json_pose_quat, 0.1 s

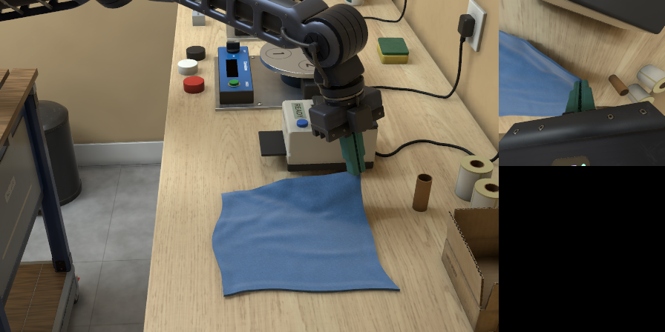R -419 -984 980, -13 -21 -97, 47 -88 12, 2. Camera -1291 -765 1574, 83 -4 -56, -5 -100 -1
{"arm": {"position": [-0.419, -0.984, 0.980], "rotation": [0.086, 0.964, 0.233, -0.089], "gripper": 0.002}}

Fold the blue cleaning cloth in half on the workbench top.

{"arm": {"position": [-0.419, -0.985, 0.980], "rotation": [0.087, 0.965, 0.233, -0.089], "gripper": 0.003}}
